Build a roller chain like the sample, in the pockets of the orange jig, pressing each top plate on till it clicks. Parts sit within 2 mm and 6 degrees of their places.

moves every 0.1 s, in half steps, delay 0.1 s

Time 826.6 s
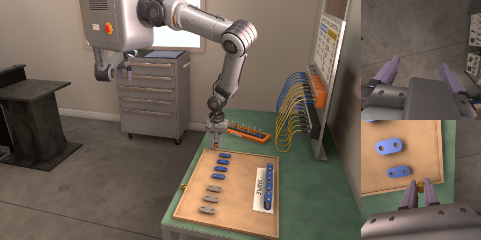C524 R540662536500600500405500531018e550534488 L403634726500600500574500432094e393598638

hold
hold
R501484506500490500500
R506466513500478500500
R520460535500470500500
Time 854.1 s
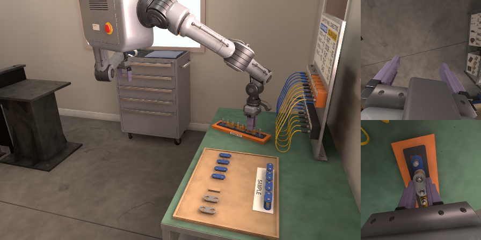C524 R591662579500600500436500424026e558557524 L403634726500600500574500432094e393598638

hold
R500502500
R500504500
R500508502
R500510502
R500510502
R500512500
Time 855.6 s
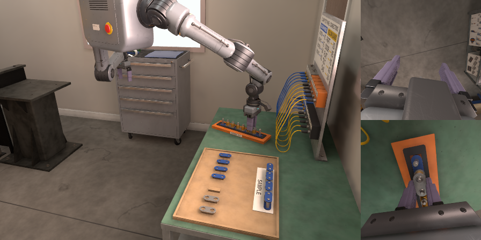C524 R591662579500600500436500424026e558557524 L403634726500600500574500432094e393598638

hold
hold
R500502500
R500506500502500500514
R500506500500500500512
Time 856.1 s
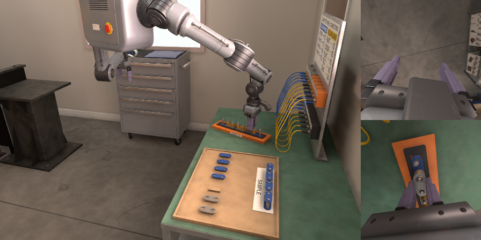C524 R591662579500600500436500424026e558557524 L403634726500600500574500432094e393598638

R500502500500500500500
hold
hold
hold
R500496500
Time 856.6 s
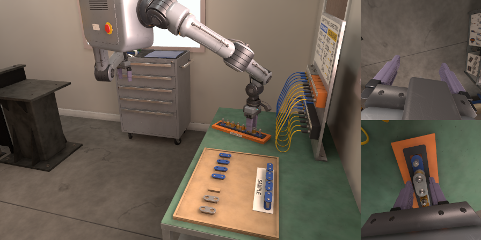C524 R591663579500600500436500424038e558557524 L403634726500600500574500432094e393598638

R500480500
R499464496
R490460475500498500504
R477468449500496500500
R462478425500494500500
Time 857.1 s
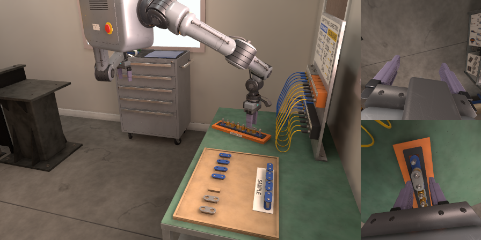C524 R588655574501600500437501423038e558551515 L403634726500600500574500432094e393598638

R456486412500492500500
R453492407500492502503
R453496405500492502497
R453498405500492500500
R453500405500492500500
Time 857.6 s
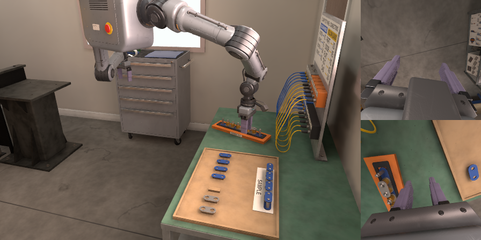C524 R576652551501600500442500418039e555539498 L403634726500600500574500432094e393598638

R453500405500492502500
R451500405500492502500
R453500405500492500500
R453502405500492500500
R453500405500492500500
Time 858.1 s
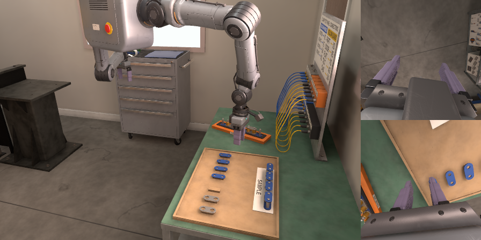C524 R563653524500600500449500414039e552520486 L403634726500600500574500432094e393598638

R453500405500492500500
R453500405500492500500
R453500405502492500500
R453500405502492500500
R453500405500492500500
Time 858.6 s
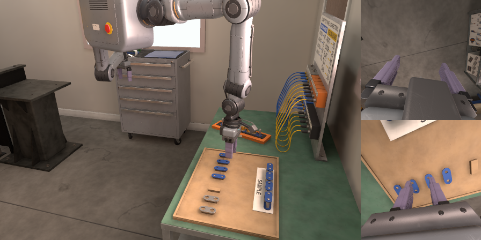C524 R550653497500600500455500411039e550508485 L403634726500600500574500432094e393598638

R453502405500492500500
R453502405500492500500
R451504405500492500500
R453508405500494500500
R453516409500494500500
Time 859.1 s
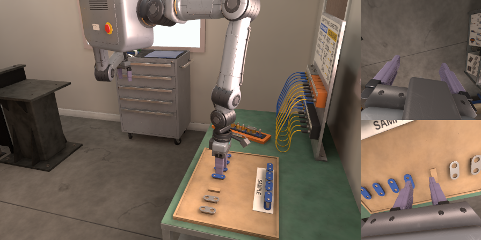C524 R536653471500600500462500407039e549509484 L403634726500600500574500432094e393598638

R456522414500492500500
R465530429500492500500
R475536450500492500500
R485534472498494498500
R494526487498496498500
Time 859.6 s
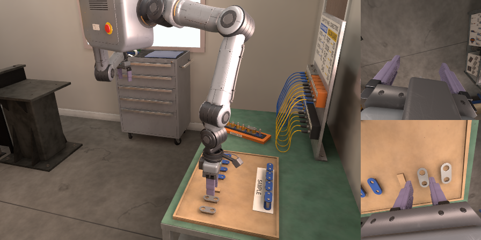C524 R527661452500600501469500405039e546523480 L403634726500600500574500432094e393598638

R499514496
hold
R500502500500500500500
hold
R500502502
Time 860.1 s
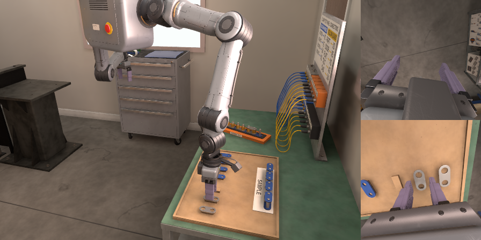C524 R526664451500600500470500404039e544527480 L403634726500600500574500432094e393598638

R502514502
R502528502
R500528502
R498520500
hold
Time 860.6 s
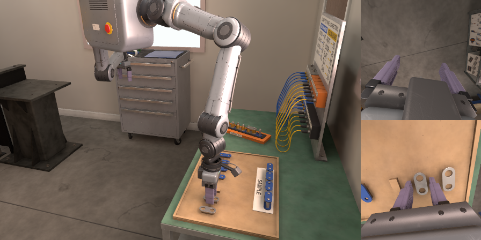C524 R526669451500600500470500404039e543531479 L403634726500600500574500432094e393598638

R500502500
R500500500500500500461
hold
hold
hold
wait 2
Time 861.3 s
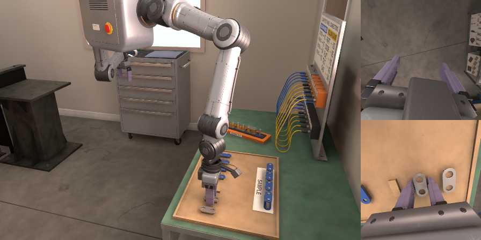C524 R526670451500600500470500404026e543532479 L403634726500600500574500432094e393598638

hold
R500492500
R500482500
R500470500
R502464500
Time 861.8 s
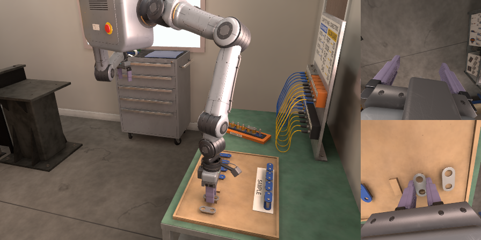C524 R526668451500600500470500405026e543530479 L403634726500600500574500432094e393598638

R502470500
R500480500
R498490500
R500496500
hold
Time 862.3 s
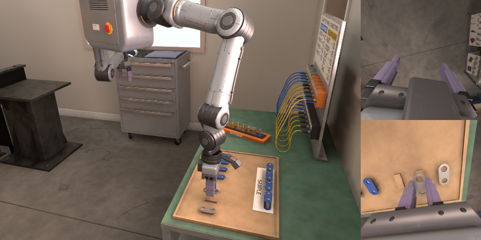C524 R526661451500600500470500404026e545524480 L403634726500600500574500432094e393598638

hold
R504484511500502500500
R511468527500504500500
R521466551500506500500
R527472574500508502500
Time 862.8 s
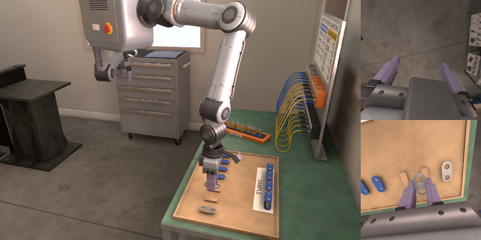C524 R528656455500600500468500405026e547520481 L403634726500600500574500432094e393598638

R534480589500508502500
R537486595500506500500e503456506
R536492597500506500500
R536496597500508500500
R535498595500508500500
